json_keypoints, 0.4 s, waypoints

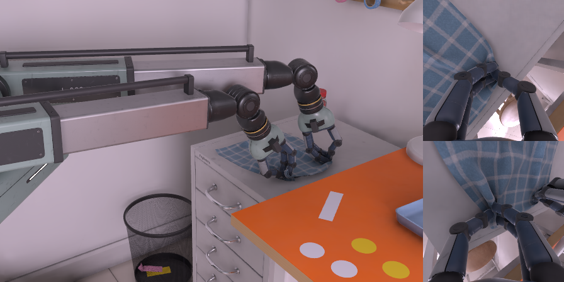R 662 378 680, 39 35 -85, 59 61 53, 0, tips 0 -7 145, 12 5 148, -12 7 145. L 766 486 679, 33 15 -93, 94 -9 32, 0, tips 0 4 145, 12 -2 146, -12 -4 147. Camera 700 -689 1271, -18 88 -44, 98 20 0
{"right": {"points": [614.7, 336.0, 781.8, 655.6, 372.3, 674.6, 667.4, 384.6, 685.1], "thumb": [0.0, -7.1, 145.2], "index": [11.5, 4.6, 148.1], "middle": [-11.5, 6.8, 144.8]}, "left": {"points": [725.7, 468.5, 791.1, 775.2, 485.1, 682.6, 756.4, 486.9, 676.1], "thumb": [0.0, 4.4, 144.6], "index": [11.5, -1.8, 146.3], "middle": [-11.5, -3.6, 146.6]}}

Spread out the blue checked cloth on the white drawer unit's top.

{"right": {"points": [618.1, 334.5, 780.4, 659.0, 370.8, 673.1, 670.8, 383.1, 683.6], "thumb": [0.0, 13.3, 134.1], "index": [11.5, -16.4, 138.1], "middle": [-11.5, -4.3, 139.9]}, "left": {"points": [725.9, 468.3, 789.8, 775.3, 484.9, 681.2, 756.5, 486.7, 674.8], "thumb": [0.0, -17.2, 131.1], "index": [11.5, 15.7, 136.5], "middle": [-11.5, 15.2, 136.3]}}
